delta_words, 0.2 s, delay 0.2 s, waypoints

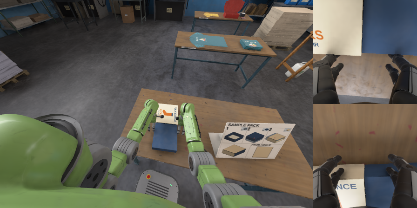R 200 801 384, 0 100 1, -16 1 -99, 111, tips 18 -64 146, 18 64 147, -18 64 147, -18 -64 147. L -34 801 410, -1 100 0, -10 0 -99, 112, tips 18 64 146, 18 -65 147, -18 -64 146, -18 64 147. Base. Camera 851, 0 79 61, 100 0 0

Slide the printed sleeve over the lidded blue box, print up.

R left 5 ccw 1 open 1t500499500i500501500m500501499r500502501 L right 4 tipaway 0 close 2t502500501i500502500m500499501r500500500 B470496500
